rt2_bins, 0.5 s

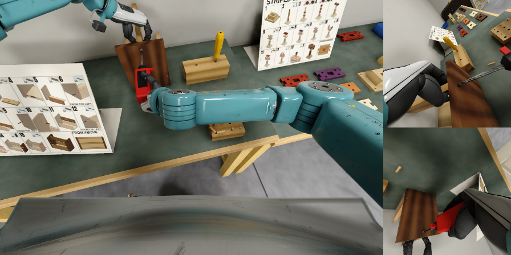R 475 125 988, 96 28 -7, -22 57 -79, 29, tips -14 24 118, 17 63 124, 6 72 125. L 649 172 990, 8 3 -100, -53 85 -2, 10, tips 4 -33 122, 22 -54 124, 3 -60 125. Base. Head 0 62. Camera 121 -1 1365, 47 0 -88, 0 -100 0

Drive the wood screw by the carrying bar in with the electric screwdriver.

0 132 128 129 128 128 128 216 133 129 127 128 128 128 128 128 128 126 126 134 128 126 128 255 128 128 128 128 128 128 128 128 128 128 128 128 128 128
